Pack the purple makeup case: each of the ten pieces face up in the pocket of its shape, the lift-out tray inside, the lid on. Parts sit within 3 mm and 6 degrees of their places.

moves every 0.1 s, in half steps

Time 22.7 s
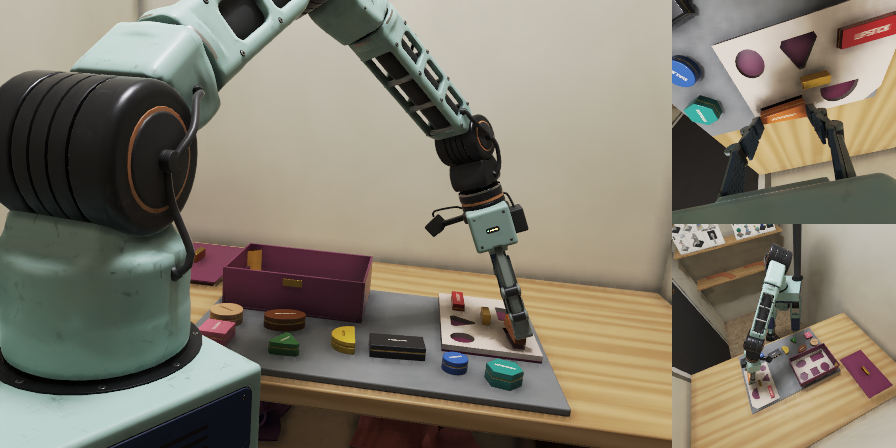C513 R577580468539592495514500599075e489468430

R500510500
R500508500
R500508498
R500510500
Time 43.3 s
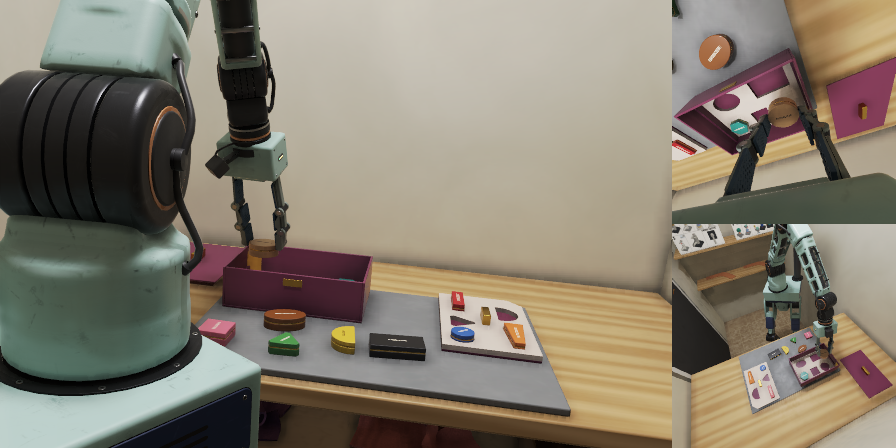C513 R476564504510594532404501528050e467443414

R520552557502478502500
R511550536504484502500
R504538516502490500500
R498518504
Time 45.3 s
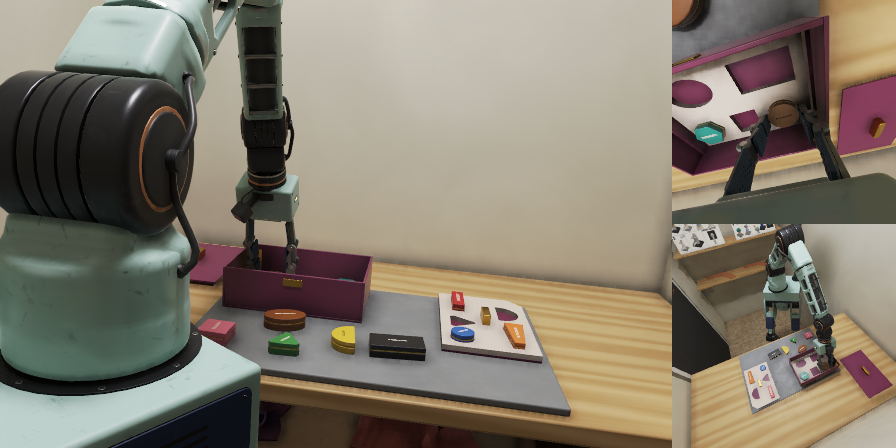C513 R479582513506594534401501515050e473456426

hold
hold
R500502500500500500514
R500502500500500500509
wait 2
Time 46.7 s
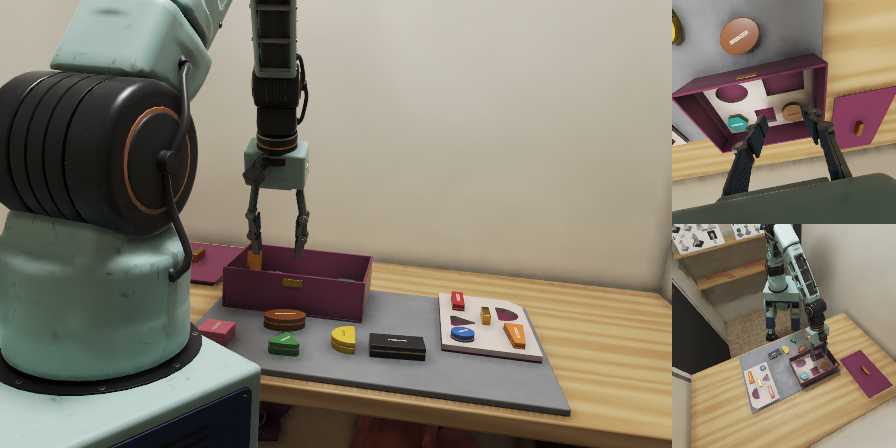C513 R482566498502595530400501505060e479442410

R521496403490484500500
R523510403490484500500
R521524411490486500500
R516538427492488500500
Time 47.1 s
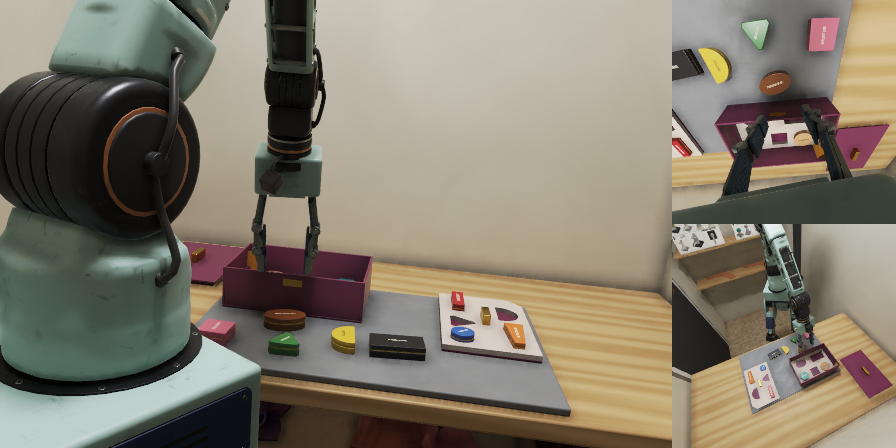C513 R487568477499597524400501494060e484437400

R510544452494490500500
R505544478496494500500
R502530496
R500514500498498500500
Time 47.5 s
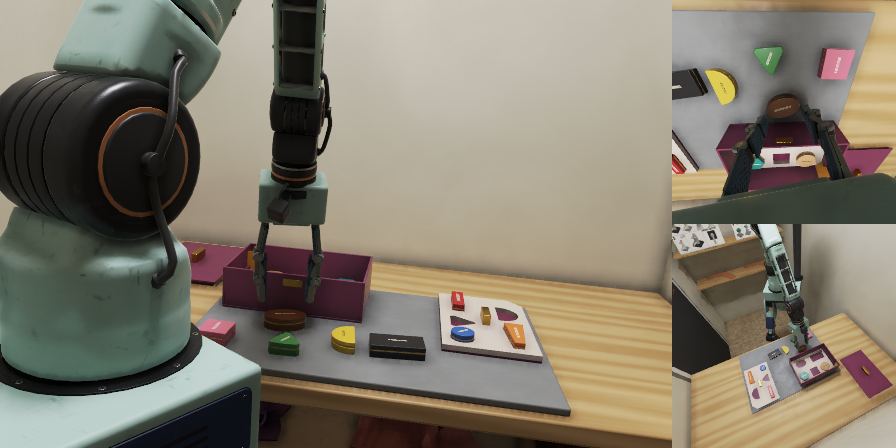C513 R488576471498598521401501489060e487439402

hold
hold
hold
R500500502500500500522
R500504502
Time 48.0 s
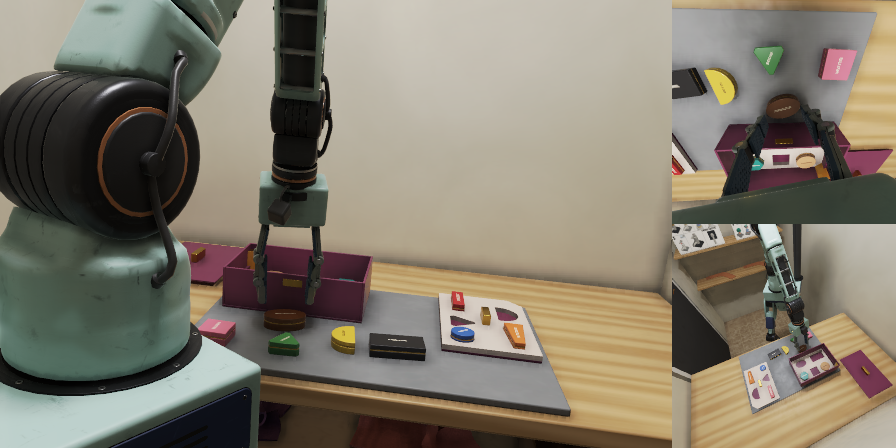C513 R488577471498598521401501488062e487439402

R500512500
R500518500
R500524500
R500526500
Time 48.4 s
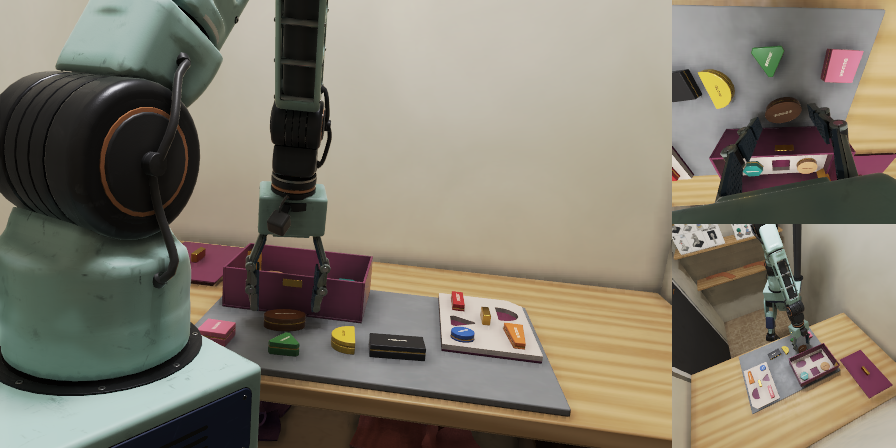C513 R488581471498598521401500488082e488441405

R502522500
R500516500
R500508500
hold
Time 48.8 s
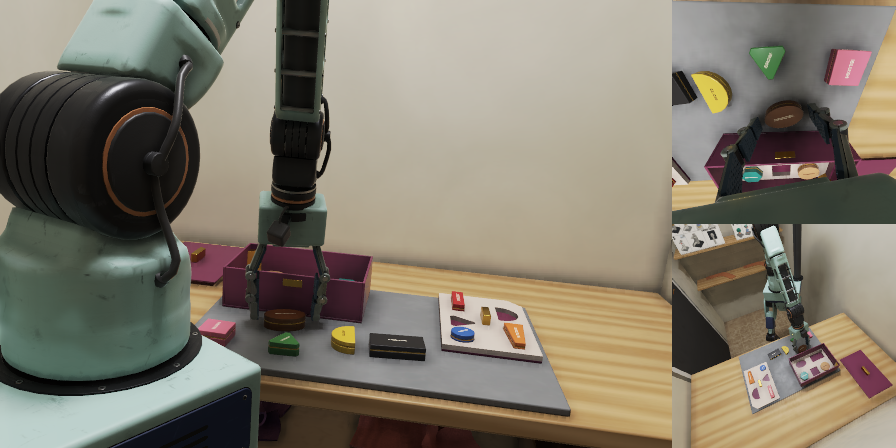C513 R488584471498598521401500488082e488443407

hold
R500500500500500500472
hold
hold
hold
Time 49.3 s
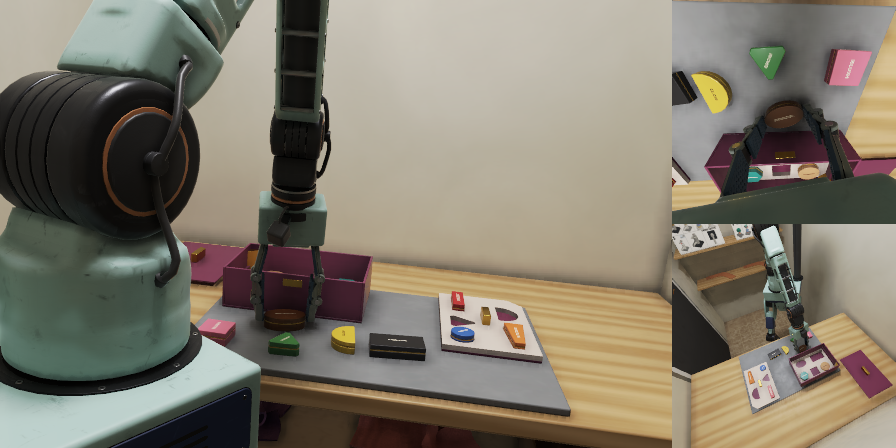C513 R488584471498598521401500488065e488443407

hold
hold
R500498500
R500486500
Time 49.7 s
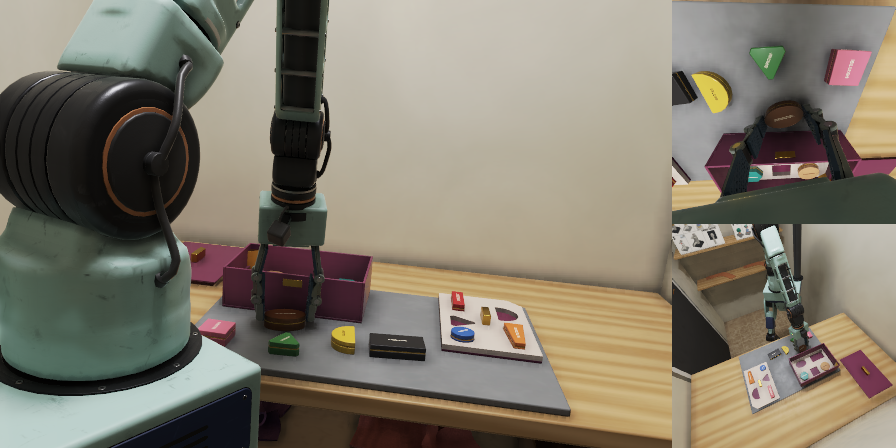C513 R488583471498598521401500488064e488443407

R500468500500502500500
R500442500500506500500
R502426504500510500500
R517420517498512500500
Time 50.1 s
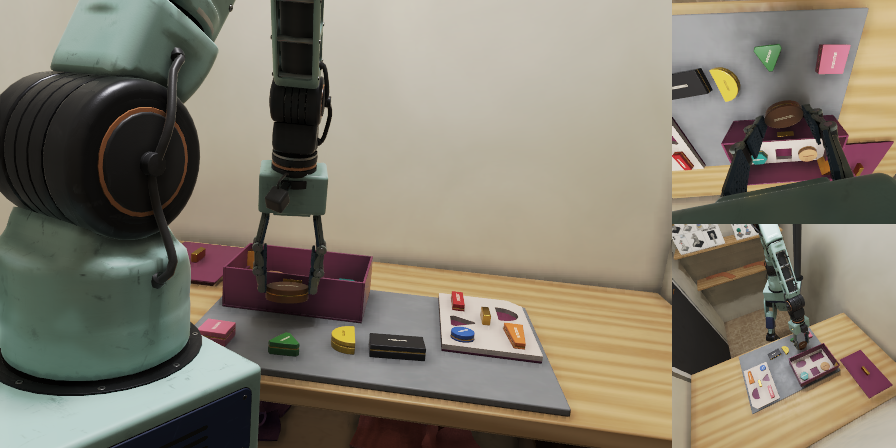C513 R489570472499598521400501493064e485437400

R531426537498514500500
R546446557500516500500
R554472566500516500500
R556502566500514500500
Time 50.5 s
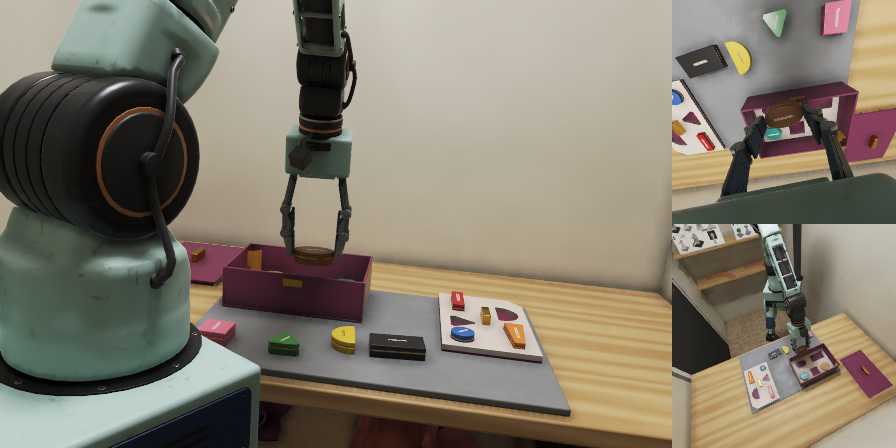C513 R499560484501598520400500505064e486438400

R550530558502514500500
R533552537502512498500
R515564518502510498500
R504558504502508498500
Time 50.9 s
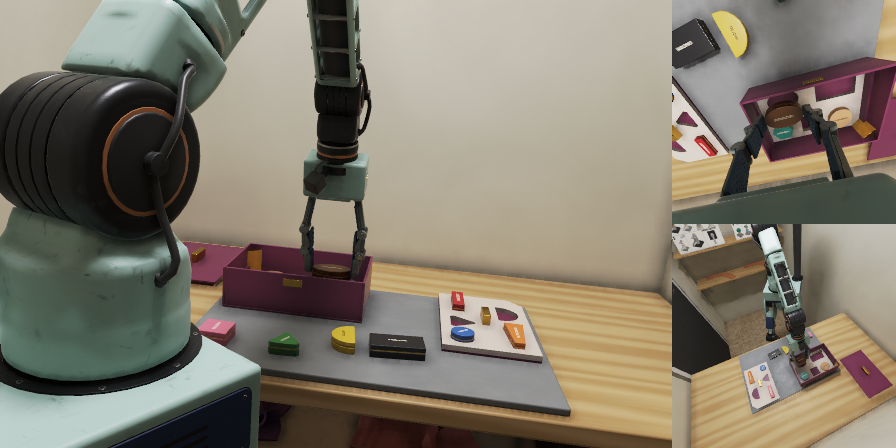C513 R505572491503598520401500513064e491446410

R498542500502504500500
R498520498
hold
R500500500
hold
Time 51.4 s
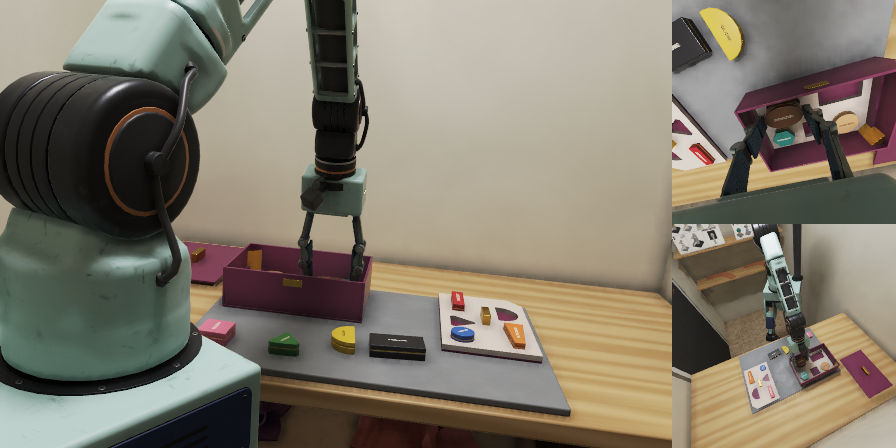C513 R505576491503598521401500514064e491449413

R500502500
R500508500
R500514500
R500518500
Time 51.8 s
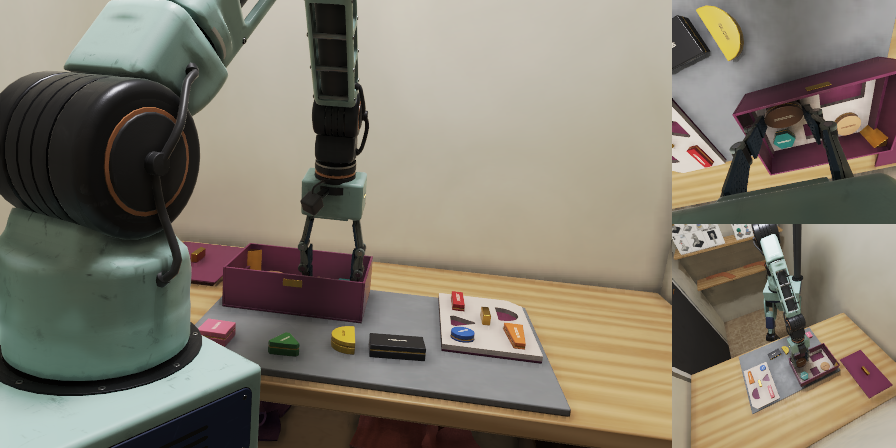C513 R505578491503598521401500514064e491449414

R500518500
R500514500
R500510500
R500508498
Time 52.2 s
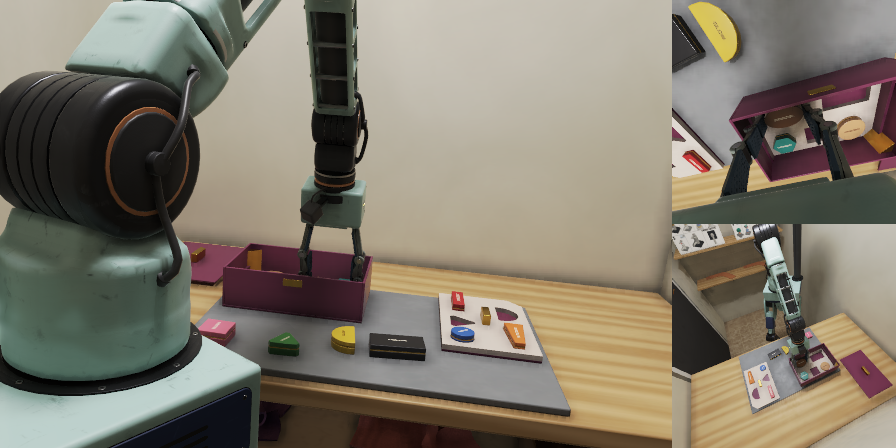C513 R505581491503598521401500514064e492451415

R500508498
R500510500
R500510502
R500506502
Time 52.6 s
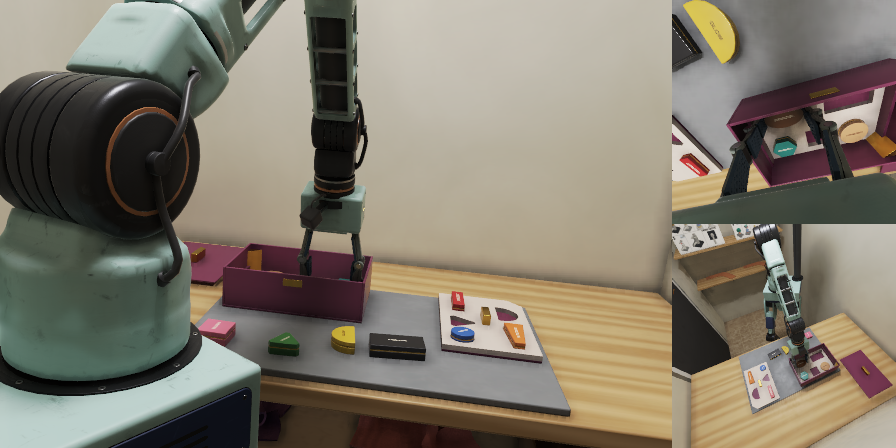C513 R505583491503598521401500514064e492452416

hold
hold
R500502500500502500514
R500502500500502500506
R500502500500500500500
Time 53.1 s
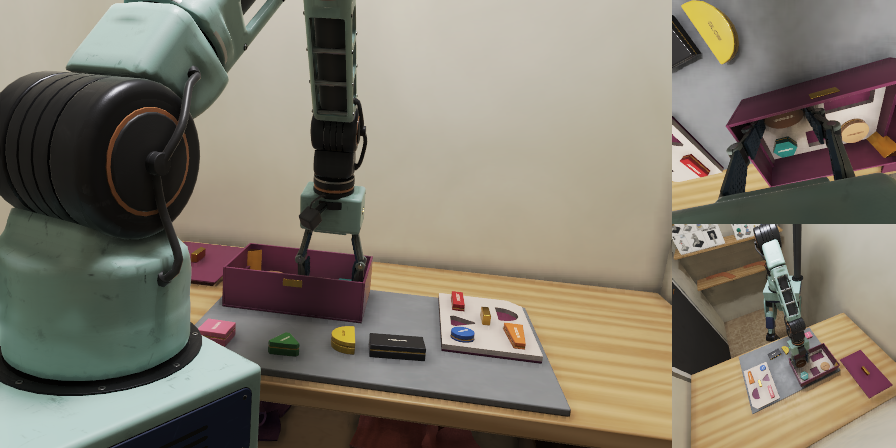C513 R505583491503598521401500515071e492452416

hold
R500488500
R500470500500498500500
R500446500
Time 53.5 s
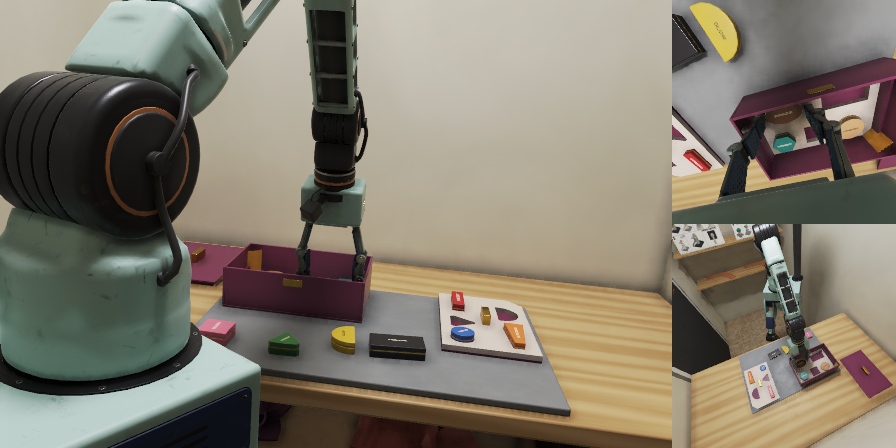C513 R505579491503598521401500514071e491451415

R502428498500498500500
R511432484500496500500
R531452457500494500500
R548476432500494500500
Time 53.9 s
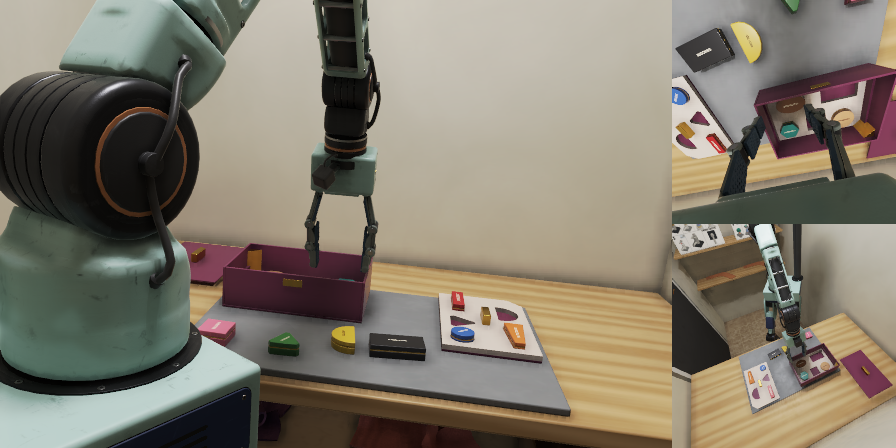C513 R508567487503598521401501512071e491443405

R557492416500494502500
R561502408498492502500
R563508408498492500500
R559520412500494500500
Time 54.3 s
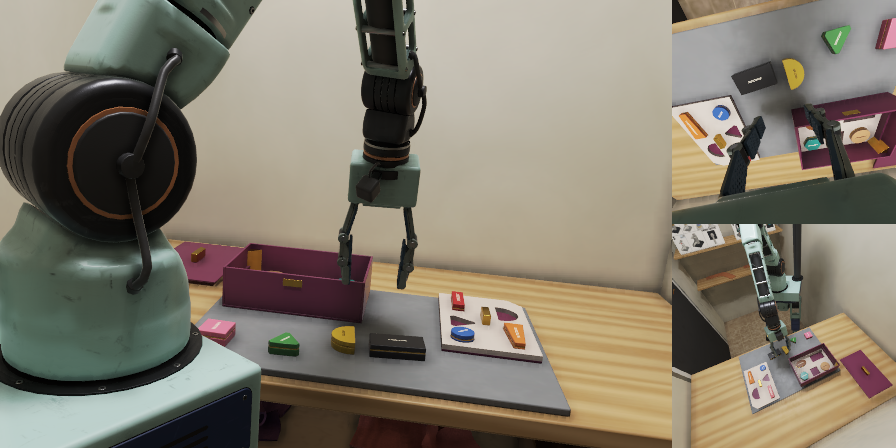C513 R523567465502598521400501506071e497438393

R554538420500494500500
R540546439498494500500
R523544465
R510530486
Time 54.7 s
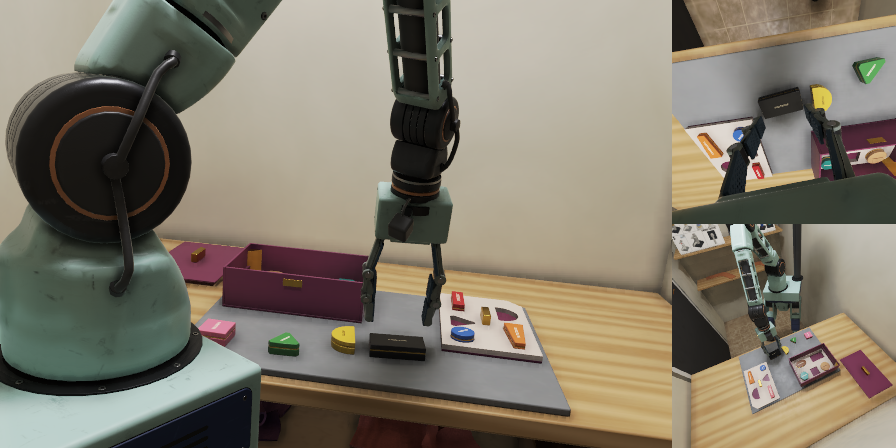C513 R530576454501598521400500502071e505440388

R504514496
hold
R500500500500500500500
hold
hold
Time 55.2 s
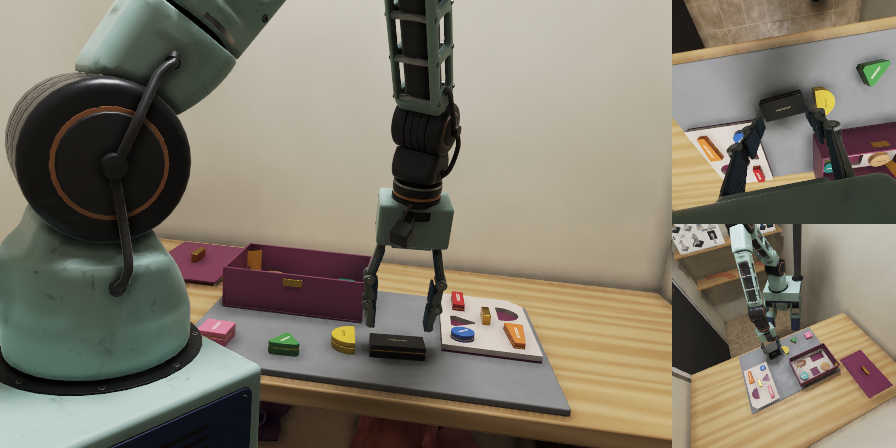C513 R531577454501598521400500502071e506441388

R500502500500500500519
R500504500
R500512500
R500518500
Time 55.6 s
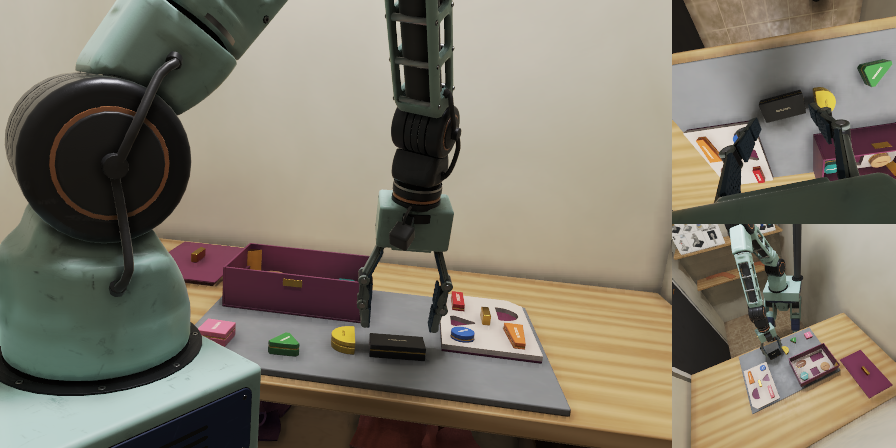C513 R531578454501598521400500502090e507442389

R500524500
R500524500
R500522500
R500518500
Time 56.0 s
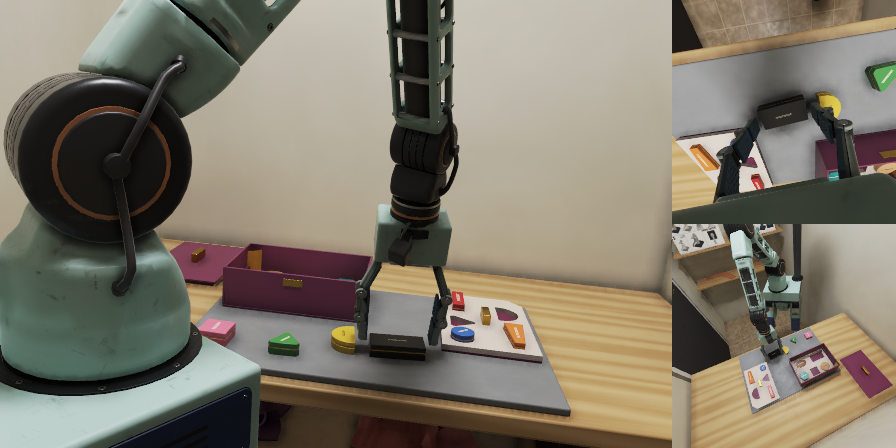C513 R531583453501598521400500502090e509444391

hold
R500502500
hold
hold
R500500500500500500478
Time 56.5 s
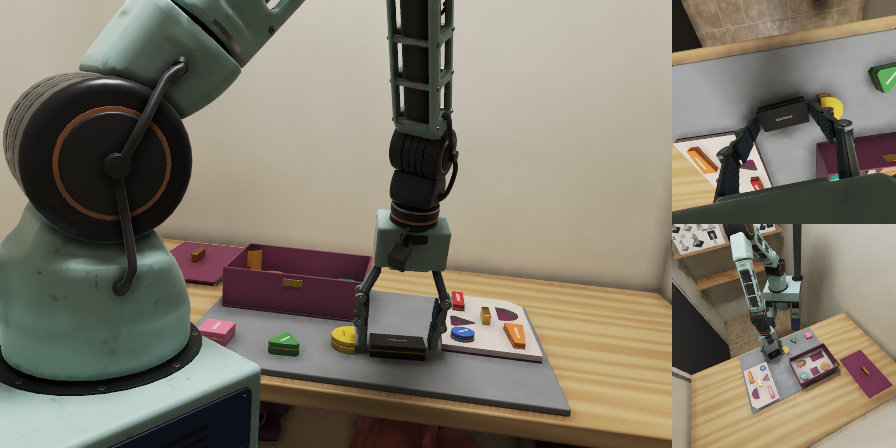C513 R531584454501598521400500502090e509445392

hold
hold
hold
hold
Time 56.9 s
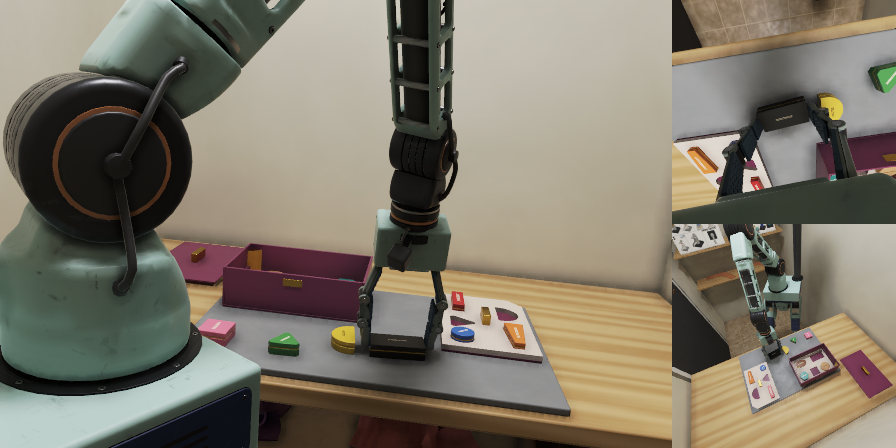C513 R531584454501598521400500502079e509445392

hold
R500492500
R500476500
R494454504500502500500
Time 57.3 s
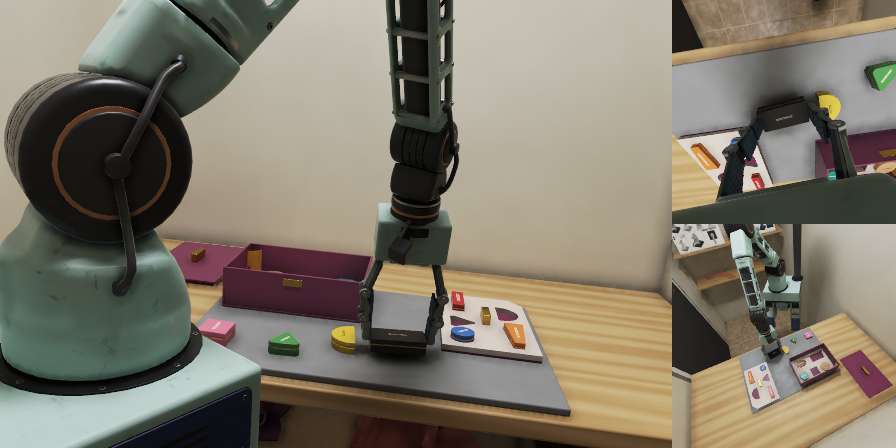C513 R531581454501598521400500503079e508444391

R486432512
R473424523500502500500
R457426533500504500500
R441436546500504500500
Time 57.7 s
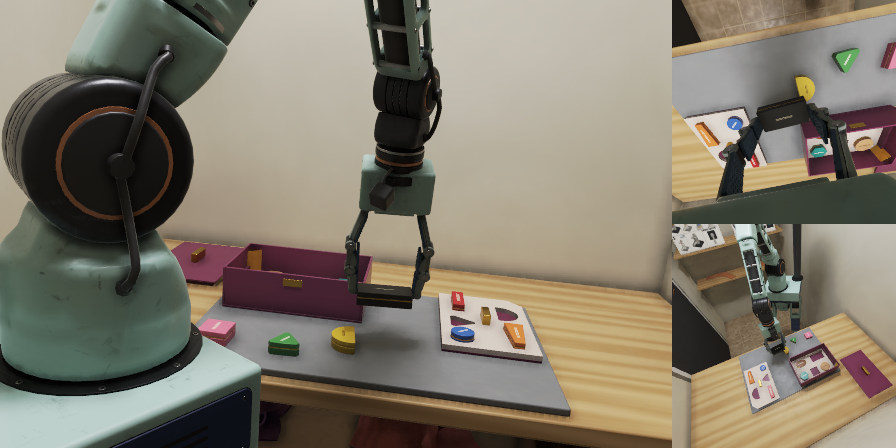C513 R523565460502598521400501505079e498436387

R432454554500504500500
R426476560500506502500e471496525
R422490562500506502500e475504533
R422498562500504500500
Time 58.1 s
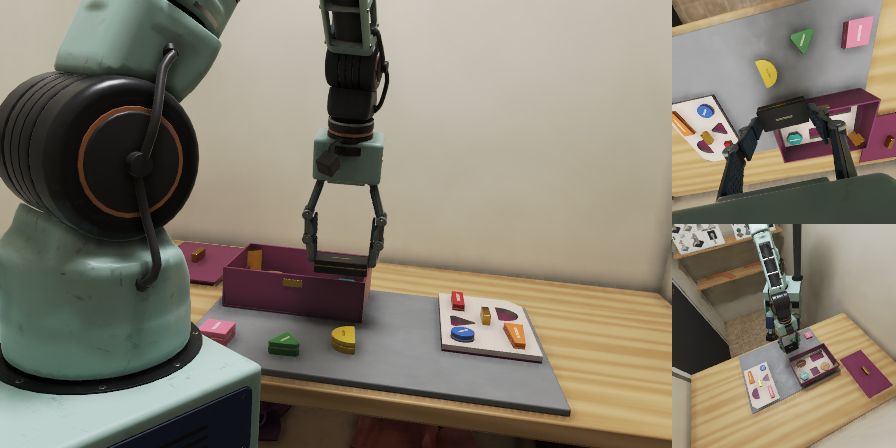C513 R507560473502598521400500509079e490435392

R422500560500504500500
R422502562502504500500
R422504562502504500500
R422512560502504500500
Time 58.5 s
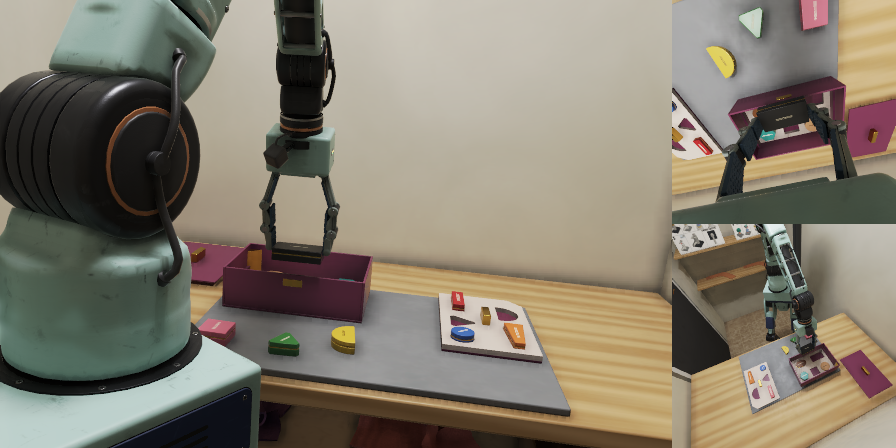C513 R489561486503598521401500513079e483438402

R426522556502504500500
R441538546
R465558529
R484560512
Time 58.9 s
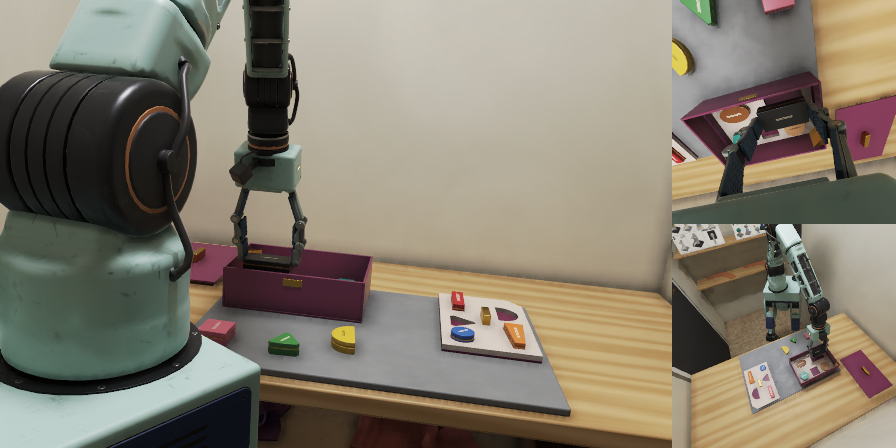C513 R478571495503598521401500514079e478444413

R496548504
R500530498500502500500
R502512498
R500502500500500500500
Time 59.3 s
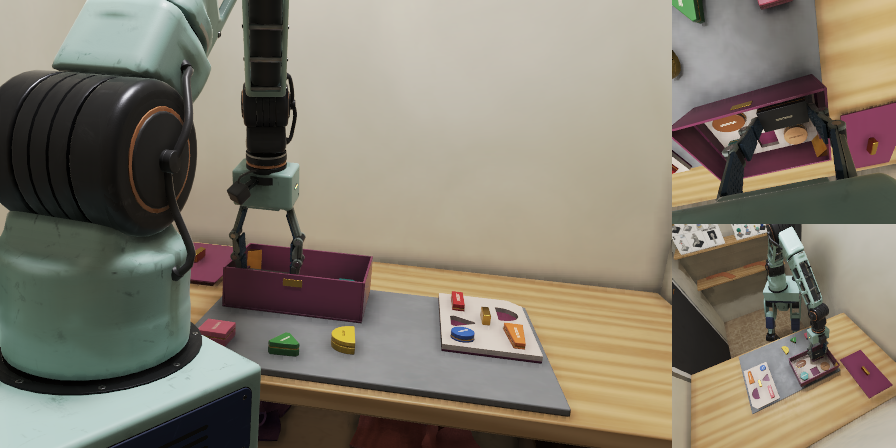C513 R478576495503598521401500515079e477447417

hold
hold
R500508500
R500514500
R500518500
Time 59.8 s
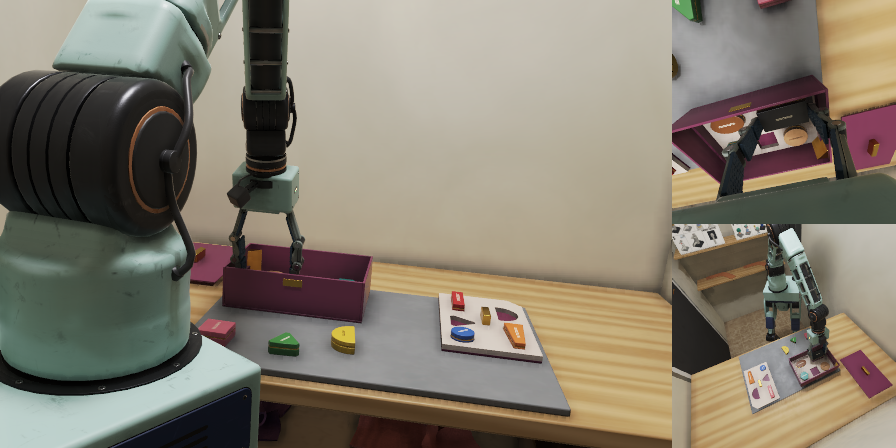C513 R478578495503598521401500515079e477448418

R500516500
R500514500
R500510500
R500508500
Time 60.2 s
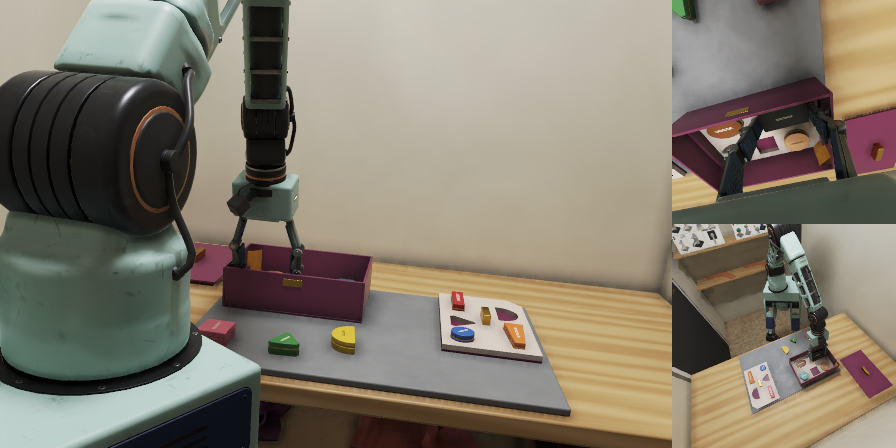C513 R478581495503598521401500514079e477450419

R500508500
R500512500
R500510500
R500506500
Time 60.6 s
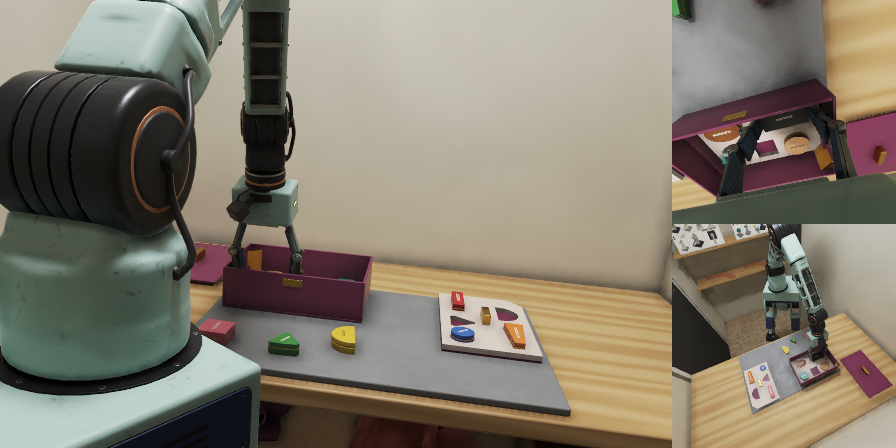C513 R478583495503598521401500514079e477451421

hold
hold
R500502500500500500514
R500502500500500500505
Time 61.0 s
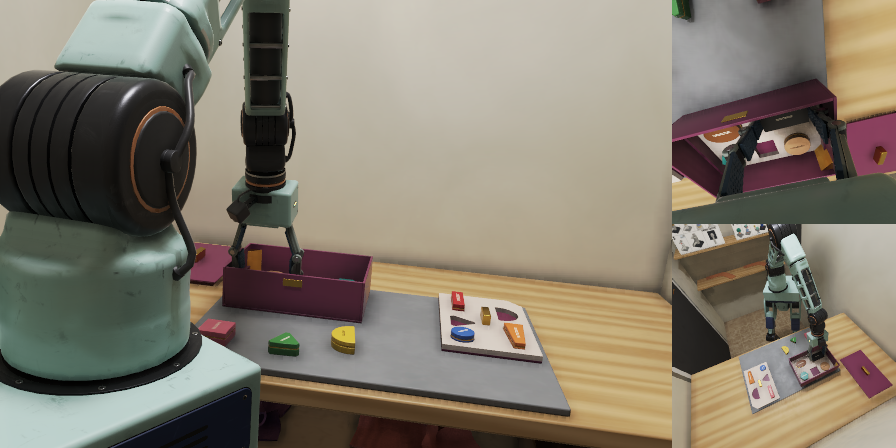C513 R478583495503598521401500514081e477451421

hold
hold
R498490500
R498474500
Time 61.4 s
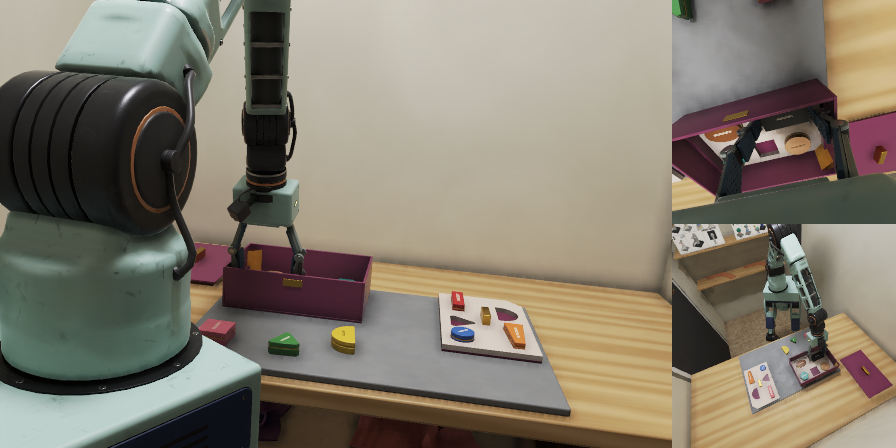C513 R478582495503598521401500514084e478451420

R498452500
R498434500
R496436484
R487456456500502500500
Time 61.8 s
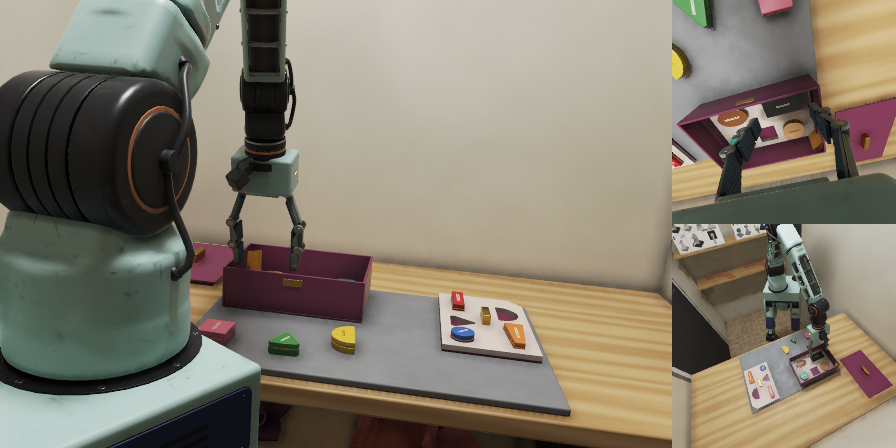C513 R478571494503598521401500514084e477444413

R476476429
R469488411498502500500
R467500405498504500500
R465508403
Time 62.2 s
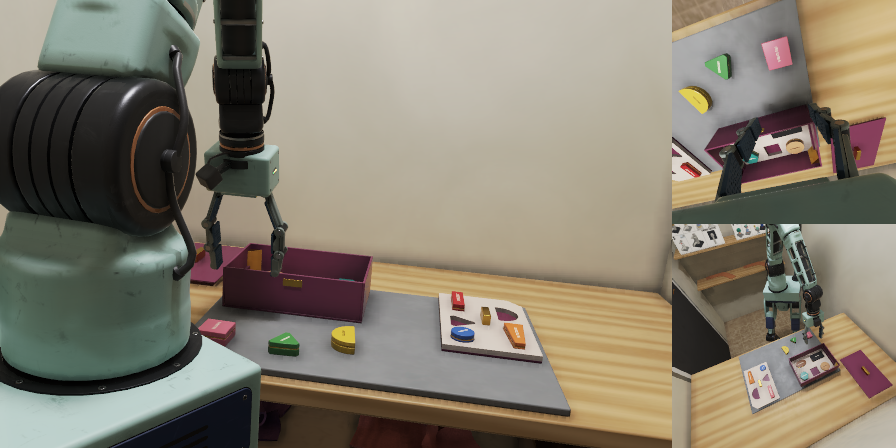C513 R470568473504598521401500517084e472435402

R467516407498502500500
R471526415498502500500
R478534435498504500500
R485536460
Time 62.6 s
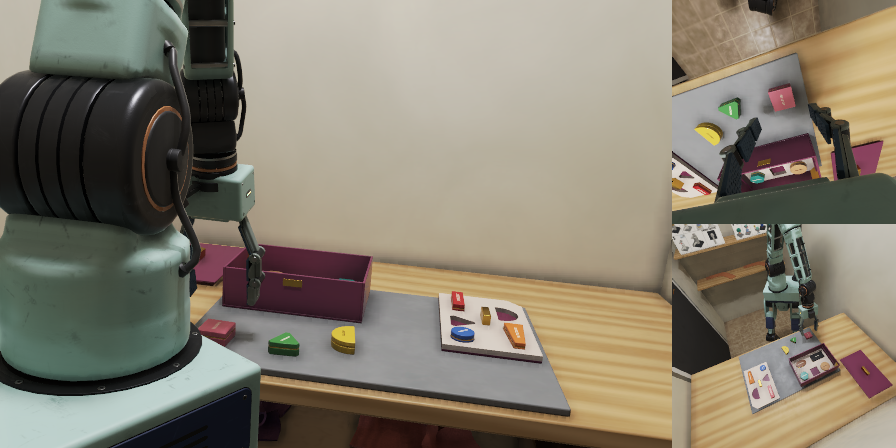C513 R465574457504598521402500519084e466431395

R493526482
R498512494
hold
R500500500
hold
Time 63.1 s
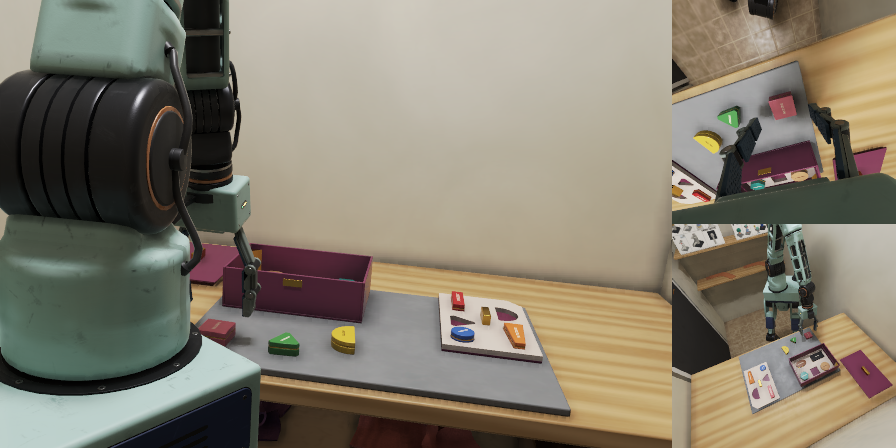C513 R464576456504598521402500519084e464432397

R500506500500500500476
R500514500
R500522502
R500526500
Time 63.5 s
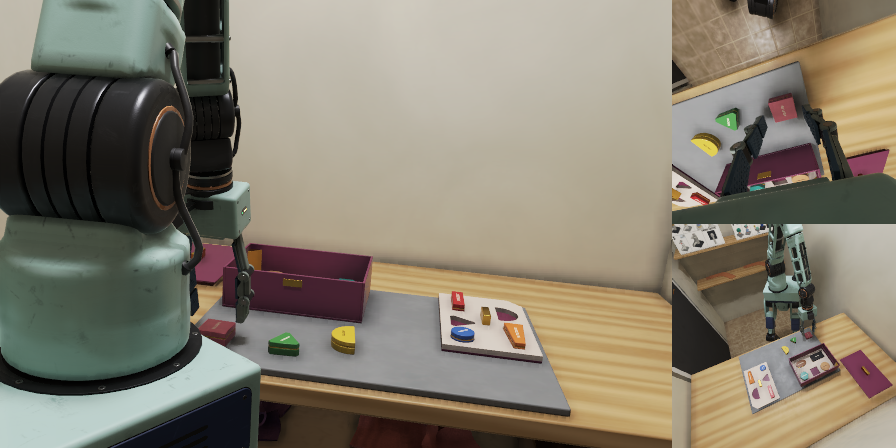C513 R464579456504598521402500519060e464433400

R500524500
R500522500
R500514500
hold
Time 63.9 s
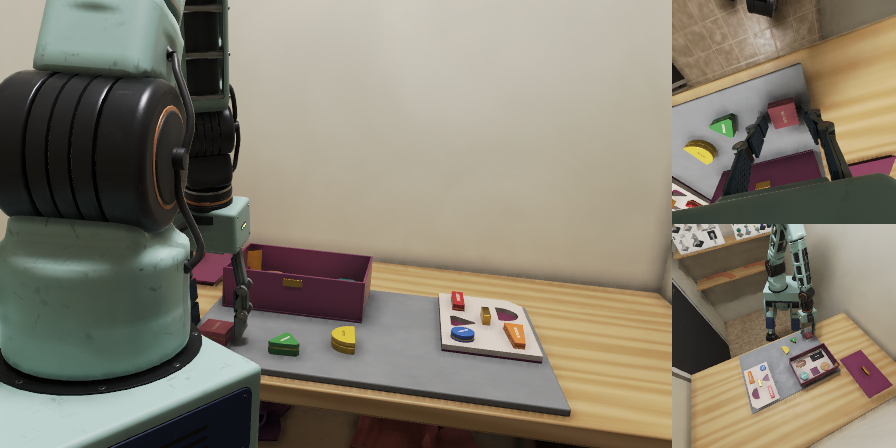C513 R464584456504598521402500519060e462436404

hold
hold
hold
R500500500500500500472
hold
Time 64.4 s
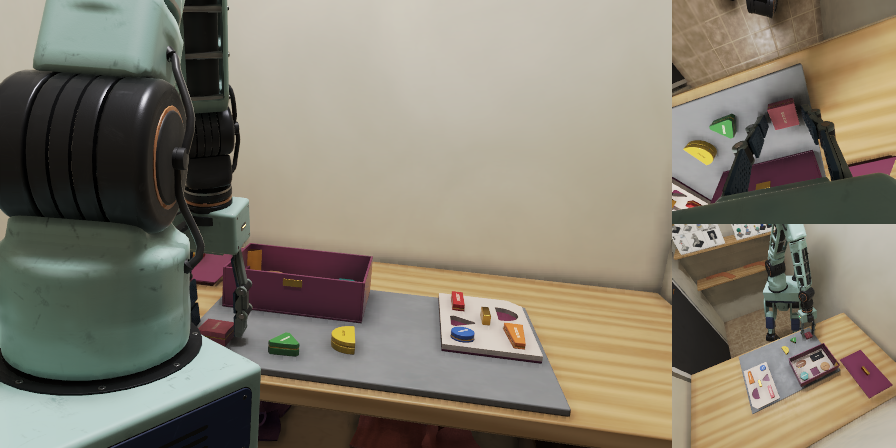C513 R464584456504598521402500519057e462436404

hold
hold
hold
hold
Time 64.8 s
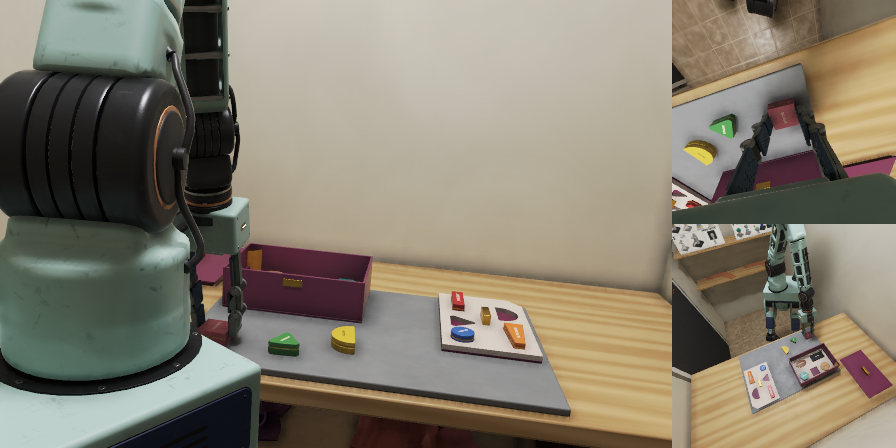C513 R464584456504598521402500519043e462436404

R500492502
R500476502
R504456508
R511436518
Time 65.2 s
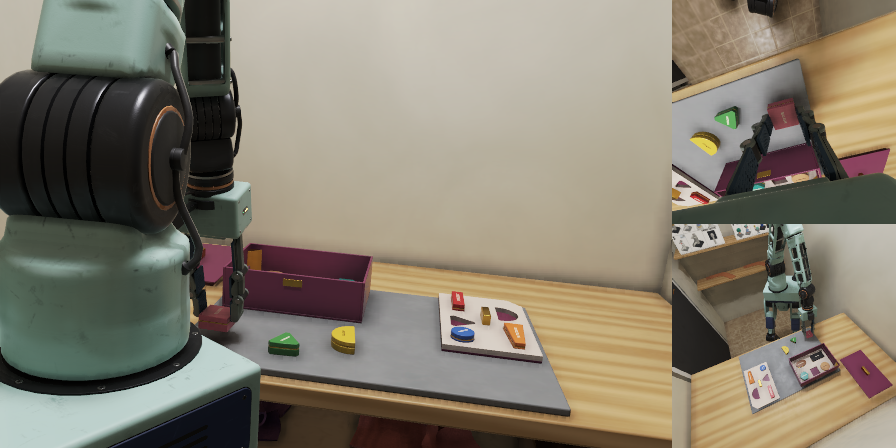C513 R465577457504598521402500519043e464433400

R521428535500498500500
R530432553
R538448571498498500500
R545466581
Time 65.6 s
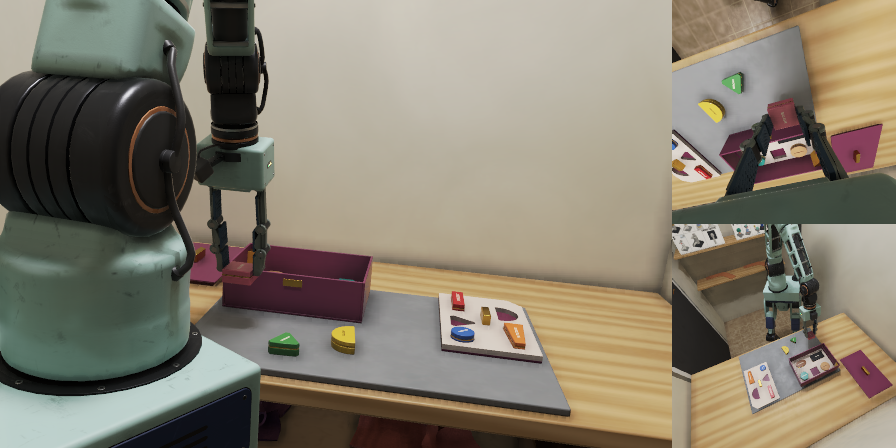C513 R472563470504598520402501518043e470431394

R547482587500498500500
R549494589502498500500
R549500589
R549502589502498500500
